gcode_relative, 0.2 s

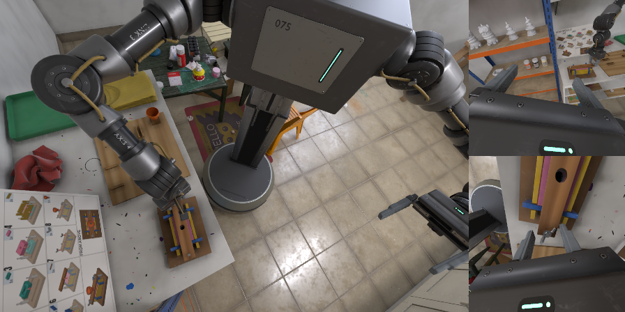R 485 -213 97, 0 0 -100, 89 -45 0, 50. L 463 329 452, 65 -71 -28, -75 -53 -39, 110. Camera 625 -62 862, -45 -1 -89, -30 94 14

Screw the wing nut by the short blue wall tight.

T1 G91 G1 X-0.3 Y-0.2 Z-0.2 A0.0 B0.0 C22.5 S50.1
